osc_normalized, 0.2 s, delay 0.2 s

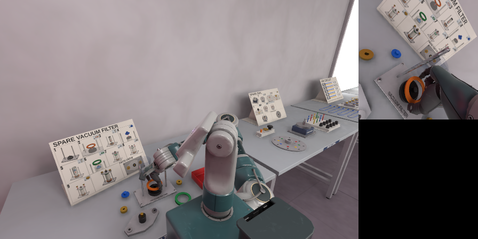R 462 10 53, 4 -16 -99, 96 26 -1, 48, tips 15 5 124, 15 89 125, 6 45 62, -10 43 56, -22 41 51. Base. Camera -204 253 657, 80 -47 -37, -51 -86 -2

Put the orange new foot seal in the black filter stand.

[0.001, 0.000, -0.053, 0.000, 0.000, 0.000, 0.32, 0.000, 0.000, 0.000, 0.000, 0.000, 0.000, 0.000, 0.000, 0.000, 0.000, 0.000, 0.000, 0.000, 0.000, 0.000, 0.000, 0.000, 0.000]
